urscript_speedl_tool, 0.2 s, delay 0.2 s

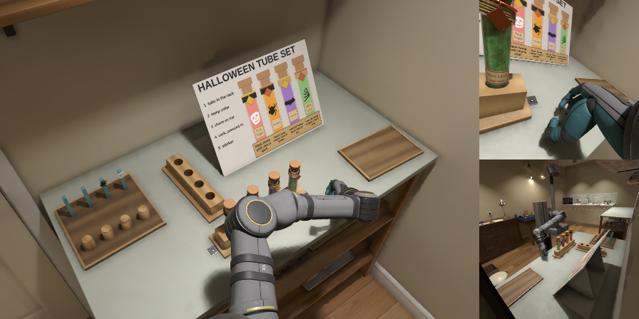R 247 933 694, -36 91 19, 29 -8 95, 13, tips 15 21 90, 14 58 92, 5 36 62. Base. Camera 960, 0 74 67, 100 0 0

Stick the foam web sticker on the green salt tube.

speedl(in_tool([-0.036, 0.017, 0.000, 0.04, -0.62, -0.18]), a=5)
rq_move(211)
set_thumb([-0.006, 0.000, 0.000])
set_index([0.000, 0.000, 0.000])
set_middle([0.000, 0.000, 0.000])
set_base([0.000, 0.000, 0.00])
